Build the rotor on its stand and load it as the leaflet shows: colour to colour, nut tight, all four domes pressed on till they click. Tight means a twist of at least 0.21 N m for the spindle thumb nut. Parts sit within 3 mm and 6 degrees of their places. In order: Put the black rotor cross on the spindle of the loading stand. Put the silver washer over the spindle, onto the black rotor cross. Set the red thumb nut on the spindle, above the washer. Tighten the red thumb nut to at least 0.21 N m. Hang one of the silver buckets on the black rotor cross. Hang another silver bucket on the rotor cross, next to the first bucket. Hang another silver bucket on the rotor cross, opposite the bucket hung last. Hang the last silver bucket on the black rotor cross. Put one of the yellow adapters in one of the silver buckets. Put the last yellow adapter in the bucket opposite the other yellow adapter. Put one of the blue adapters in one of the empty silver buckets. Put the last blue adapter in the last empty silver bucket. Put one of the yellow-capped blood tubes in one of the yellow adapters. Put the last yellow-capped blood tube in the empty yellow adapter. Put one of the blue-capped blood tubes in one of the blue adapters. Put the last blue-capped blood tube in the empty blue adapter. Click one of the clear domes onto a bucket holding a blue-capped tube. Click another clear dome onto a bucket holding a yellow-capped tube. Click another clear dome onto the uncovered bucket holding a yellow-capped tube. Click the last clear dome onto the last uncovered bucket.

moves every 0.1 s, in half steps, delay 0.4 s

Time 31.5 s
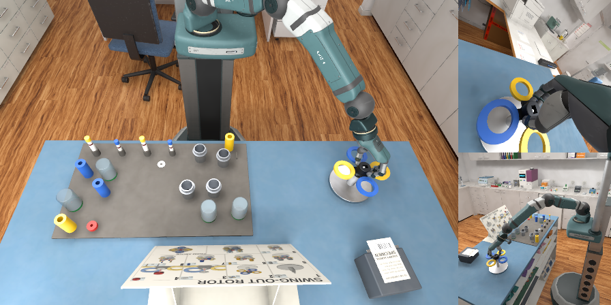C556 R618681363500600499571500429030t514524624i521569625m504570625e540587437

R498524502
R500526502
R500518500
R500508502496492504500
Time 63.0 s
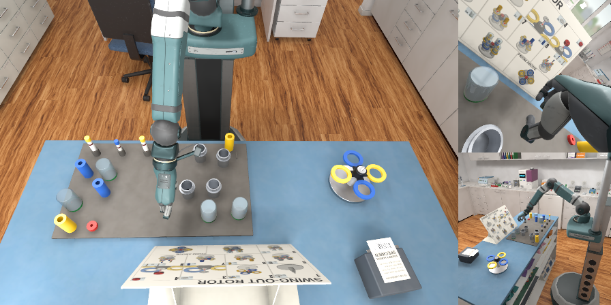C556 R460688333497600500487500401023t516520606i516573607m506543574e473572422

R390504482500518500500
R392504482498518500500
R392506482498516500500
R392512484500516500500
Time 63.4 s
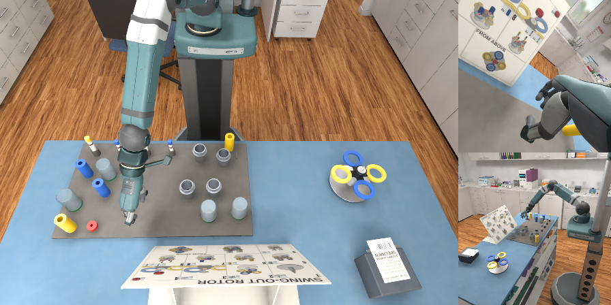C556 R437689329499600501473500404023t516520606i516573607m506543574e463578421

R400518485500514500500
R431530488498510500500
R463536493498506500500
R484524499
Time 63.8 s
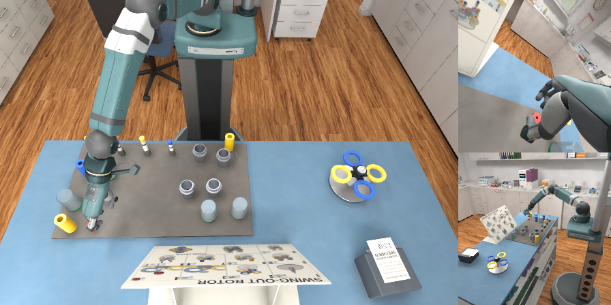C556 R414690325500600501461500408023t516520606i516573607m506543574e453588420

hold
hold
R500500500
hold
